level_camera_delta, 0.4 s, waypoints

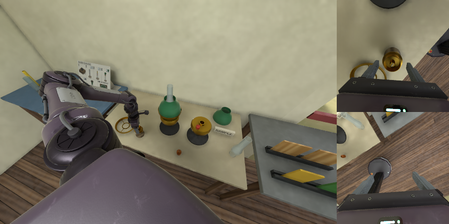R 447 278 -91, 0 100 0, 72 0 -69, 110. L -228 700 477, 0 100 -1, 15 -1 -99, 78. Base. Head 44 48. Camera 796, 0 74 67, 100 0 0

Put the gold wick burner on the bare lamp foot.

R500500500500500500500 L500515499501500500500 B500500500
